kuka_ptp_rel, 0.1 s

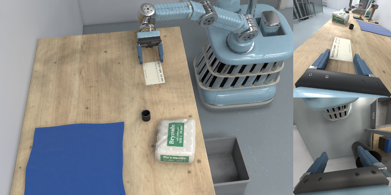R joints -46 32 -7 53 -12 107 37, 451 18 899, 0 0 -100, 0 100 0, 94. L joints 7 42 -10 31 -79 80 -108, 596 624 917, -2 94 -35, 100 2 0, 75. Torso joints 250. Camera 648 1740 1971, -1 -65 -76, -100 8 -5

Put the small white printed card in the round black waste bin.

R: PTP_REL {A1 -0.04, A2 -0.16, A3 0.00, A4 0.21, A5 -0.01, A6 -0.09, A7 0.04}
L: PTP_REL {A1 -1.00, A2 -3.48, A3 -0.59, A4 5.25, A5 -1.10, A6 -1.48, A7 1.40}
L: GRIP(63.7)
